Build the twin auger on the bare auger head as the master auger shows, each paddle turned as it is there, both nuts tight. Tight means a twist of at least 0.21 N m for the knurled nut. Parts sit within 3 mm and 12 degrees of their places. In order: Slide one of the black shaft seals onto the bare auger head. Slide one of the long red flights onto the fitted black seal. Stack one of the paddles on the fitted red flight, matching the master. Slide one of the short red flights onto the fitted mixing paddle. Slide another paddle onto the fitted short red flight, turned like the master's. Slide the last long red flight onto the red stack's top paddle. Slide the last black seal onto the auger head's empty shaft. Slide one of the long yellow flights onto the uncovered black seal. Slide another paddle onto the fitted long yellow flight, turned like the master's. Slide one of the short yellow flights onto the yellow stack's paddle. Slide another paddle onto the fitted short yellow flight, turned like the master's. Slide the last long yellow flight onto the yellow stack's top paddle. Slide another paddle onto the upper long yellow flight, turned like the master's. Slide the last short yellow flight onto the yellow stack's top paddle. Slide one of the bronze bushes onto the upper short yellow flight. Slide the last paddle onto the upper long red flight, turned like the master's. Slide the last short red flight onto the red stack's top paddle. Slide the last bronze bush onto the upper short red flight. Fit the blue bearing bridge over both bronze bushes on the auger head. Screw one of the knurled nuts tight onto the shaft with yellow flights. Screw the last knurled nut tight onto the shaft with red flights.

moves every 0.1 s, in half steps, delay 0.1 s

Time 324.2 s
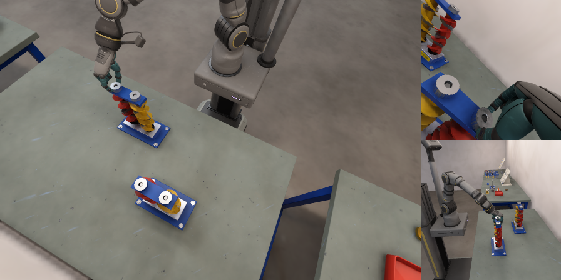C564 R432621349500600499449499414015t510520604i512558606m506538552e511550404

R504500499500462500500t503496500i500505500m500499502
R502500501500464500500t503490500i501511499m500499505
Rt502490500i501512499m500498506
R500500500t500494500i500506499m500499506
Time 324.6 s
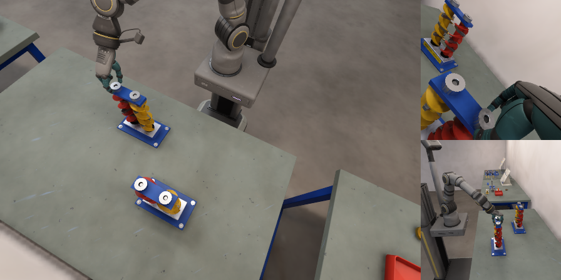C564 R433621349500600500464500407022t513515604i512564605m506537554e508551403

Ri500501500m500500505
Rt499500500
Rt499505500i500497500m500500502
Rt500506500i500495500
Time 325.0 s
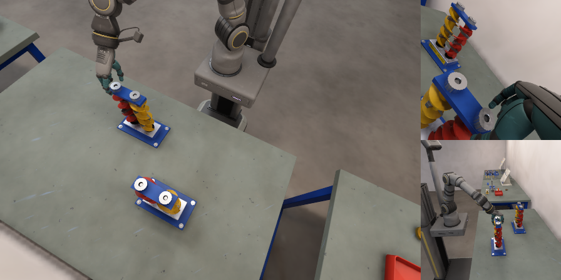C564 R433621349500600500466500406031t513509604i513570605m506536561e508551403

Ri500495500
Rt500504500i500495500
Rt500504500i500495500
hold
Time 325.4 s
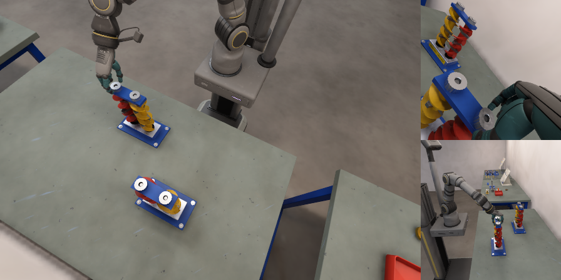C564 R433621349500600500466500406021t513515604i513563605m506536562e508551403

Rt500503500i500496500
Rt500503500i500496500
Rt500503500i500501500
Rt500504500
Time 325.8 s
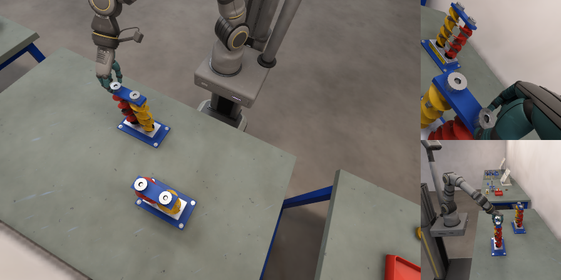C564 R433621349500600500466500406017t513519604i512560605m506536562e508551403

Rt500501500
Rt500508498i501489498m500500499
Rt502518495i503479495m500500498
Rt503526490i504472490m500500497
R498500499500506500500m500500497
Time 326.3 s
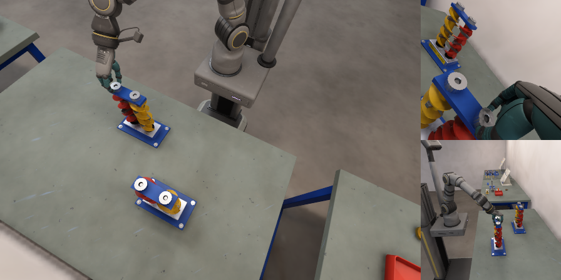C564 R433621349500600500466500406013t512521604i513559605m506536561e508551403

R498500499500540500500t503526490m500500497
R498500499500574500500t504526490m500500497
R498500499500572500500
R496500499500544500500t509526490m500500497
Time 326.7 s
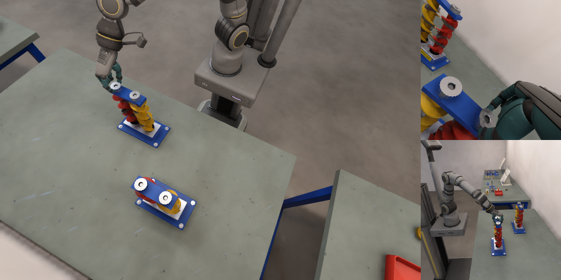C564 R433621349500600500443500418012t508522604i514558605m506536557e511550404

hold
R496498499500504500500
Rt510527490m500501498
R498500499
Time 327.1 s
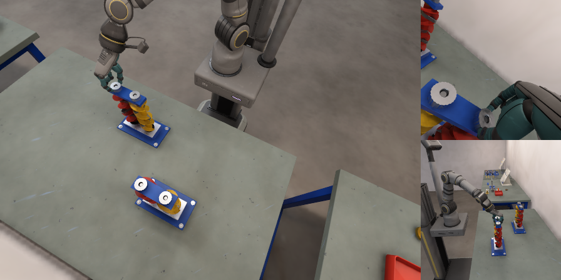C564 R433621349500600500433500425012t508522604i514557605m506536554e514549404

R498500499500502500500
R498500499500514500500
R498500499500530500500t511528489i503476491m500501500
R498498499500532500500
